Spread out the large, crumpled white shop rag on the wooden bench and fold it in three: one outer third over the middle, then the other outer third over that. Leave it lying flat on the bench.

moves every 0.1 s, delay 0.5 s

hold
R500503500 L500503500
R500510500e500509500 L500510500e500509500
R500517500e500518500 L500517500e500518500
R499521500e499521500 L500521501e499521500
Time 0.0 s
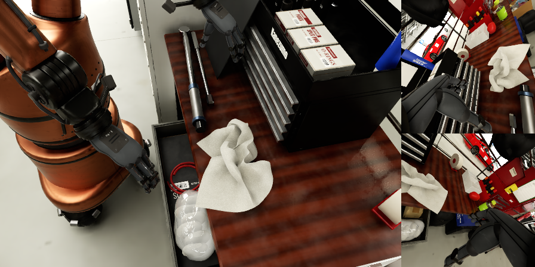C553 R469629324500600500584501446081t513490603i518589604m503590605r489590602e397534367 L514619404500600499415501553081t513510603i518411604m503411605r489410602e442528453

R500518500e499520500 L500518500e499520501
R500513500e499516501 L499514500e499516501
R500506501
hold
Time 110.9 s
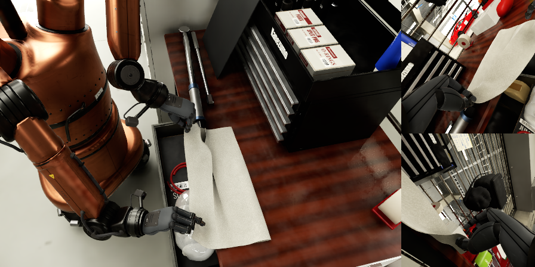C553 R499668310588546488545411494013t512522604i513557605m505537563r492534556e411611345 L493656370516599499402516508000t506461603i515460604m505462553r492463547e454563430

hold
hold
hold
hold
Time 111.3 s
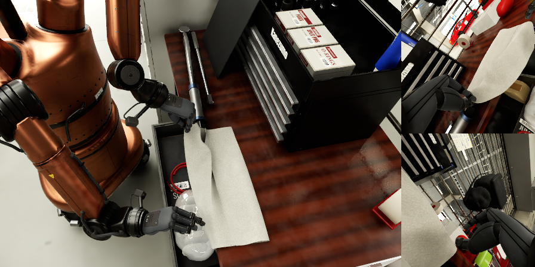C553 R499668310588546488545411494013t512522604i513557605m505537563r492534556e411611345 L493656370516599499402516508000t506461603i515460604m505462553r492463547e454563430

hold
hold
hold
hold
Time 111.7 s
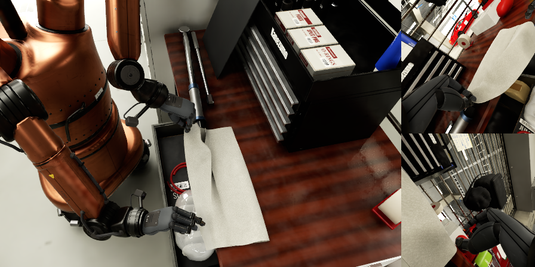C553 R499668310588546488545411494013t512522604i513557605m505537563r492534556e411611345 L493656370516599499402516508000t506461603i515460604m505462553r492463547e454563430

hold
hold
hold
hold
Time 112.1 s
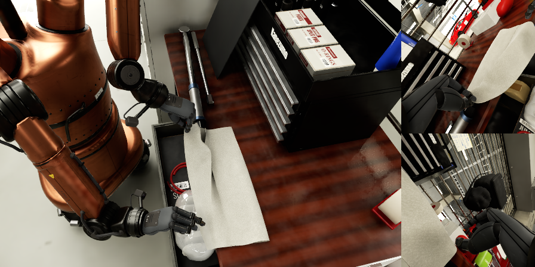C553 R499668310588546488545411494013t512522604i513557605m505537563r492534556e411611345 L493656370516599499402516508000t506461603i515460604m505462553r492463547e454563430

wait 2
R496504501507504497500t500498500i500502500
R493508503513507494500t500495500i500505500
R492511503515508493500
R492510502515509493500t500495500i500505500
R492511502516509493500
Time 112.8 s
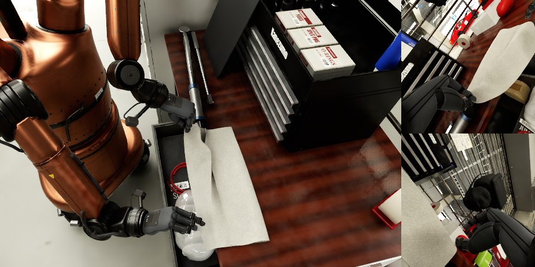C553 R499668310588546488545411494013t512522604i513557605m505537563r492534556e411611345 L493656370516599499402516508000t506461603i515460604m505462553r492463547e454563430

R492511502515508493500t500495500i500504500
R494512503515508493500
R495512503515508493500t500495500i500505500
R496514503515508493500
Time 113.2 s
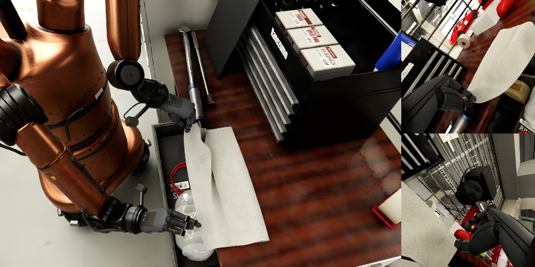C553 R496672311591540487534411471020t512517604i513562605m505537563r492534556e410614345 L493656370516599499402516508000t506461603i515460604m505462553r492463547e454563430

R496514503515509493500t500496500i500504500
R495515503515509493500
R495515503515508493500t501496500i500504500
R496515503515508493500
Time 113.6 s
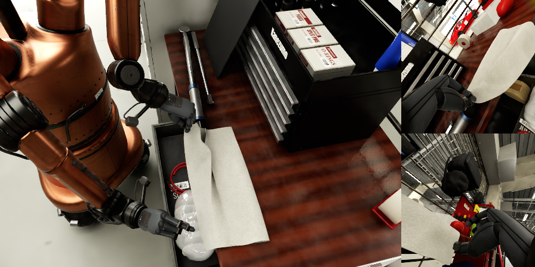C553 R493677312593533484520418447027t512512604i513566605m505537563r492534556e409619345 L493656370516599499402516508000t506461603i515460604m505462553r492463547e454563430

R497515503515508493500t500497500i500503500
R500512502515508493500
R503510501516508493500
R504508501516509493500t500499500
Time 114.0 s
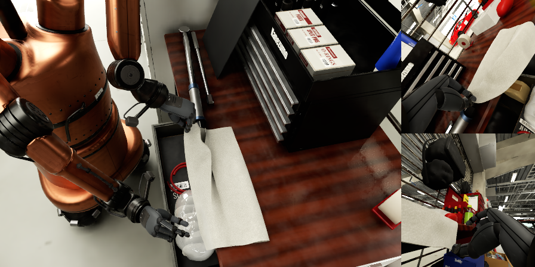C553 R491683313594527478503431428033t512508604i513571605m505537563r492534556e408626346 L493656370516599499402516508000t506461603i515460604m505462553r492463547e454563430

R505508502515509493500i500501500
R505508502515508493500
R505508502515508494500t500499500
R508507500513507495500
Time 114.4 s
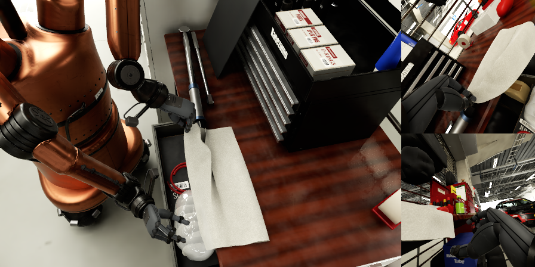C553 R491689313593522472487450414037t512505604i513573605m505537563r492534556e408632349 L493656370516599499402516508000t506461603i515460604m505462553r492463547e454563430

R511505499510506495500
R513502496507504496500
R515501495506503498500
R513500496504502499500
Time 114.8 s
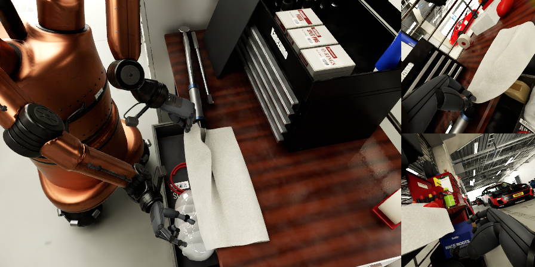C553 R494693314592520465471473408039t513504604i513574605m505537563r492534556e409636353 L493656370516599499402516508000t506461603i515460604m505462553r492463547e454563430

R510500497502501499500
hold
hold
hold
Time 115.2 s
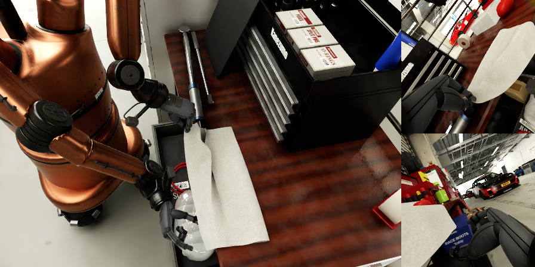C553 R499694312590519461463487408039t513504604i513574605m505537563r492534556e412640360 L493656370516599499402516508000t506461603i515460604m505462553r492463547e454563430

hold
R500496500
R500492500
R500491500
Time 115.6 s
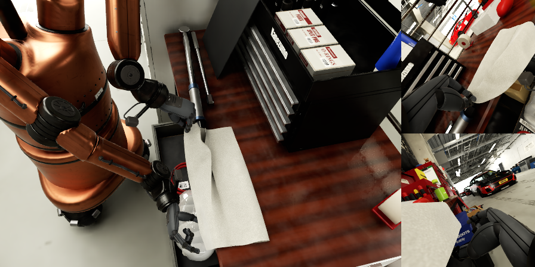C553 R502695311590519461462489408039t513504604i513574605m505537563r492534556e413642364 L493656370516599499402516508000t506461603i515460604m505462553r492463547e454563430

R499492500
R498493500
R498493500t500501500
R496493499499500501500
R495493498497499501500
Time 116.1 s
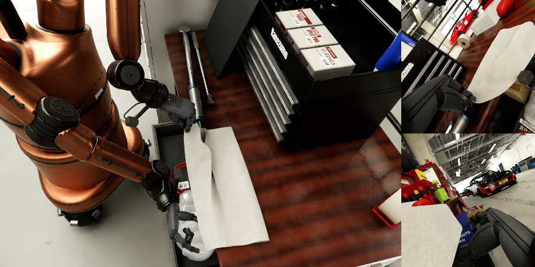C553 R502692311590519461462489408039t513504604i513574605m505537563r492534556e413639361 L493656370516599499402516508000t506461603i515460604m505462553r492463547e454563430

R495493499496499501500
R495492499496499502500t500501500i500498500
R495490499493498504500
R495490499490497505500
